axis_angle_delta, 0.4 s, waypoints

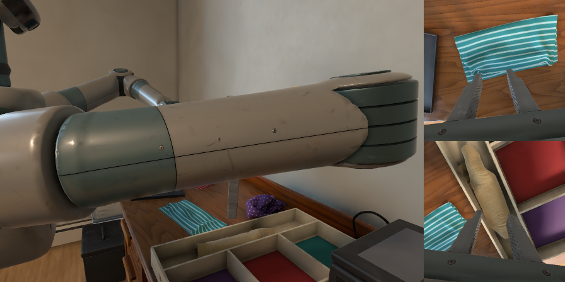R 526 -101 130, -1 2 -100, -61 -79 0, 47. L 485 178 111, 5 -5 -100, 3 -100 6, 46. Base. Camera 158 -584 423, 52 84 -18, 85 -52 2

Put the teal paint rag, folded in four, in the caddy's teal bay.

right position: 1.9 1.2 0.2; rotation: -0.05 0.06 -1.00 28.0
left position: -0.5 -1.0 -1.0; rotation: -0.05 -0.87 0.48 2.3
base: 0.0 0.0 0.0
